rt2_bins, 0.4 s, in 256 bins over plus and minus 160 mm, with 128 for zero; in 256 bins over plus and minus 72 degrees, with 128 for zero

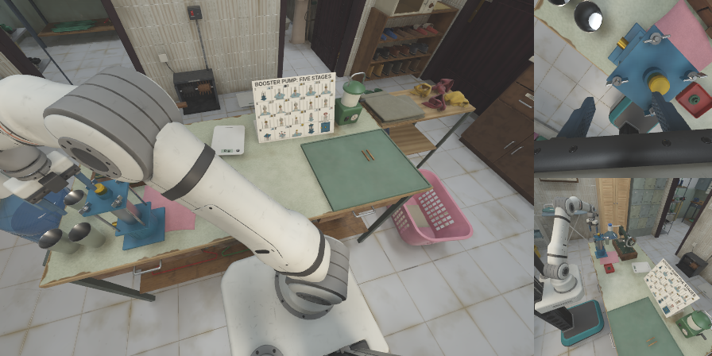R 407 524 325, 0 0 -100, 69 -72 0, 73. Base. Camera -6 130 801, 56 -17 -81, -30 -96 0

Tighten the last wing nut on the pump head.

0 116 82 173 128 128 128 0 128 128 128
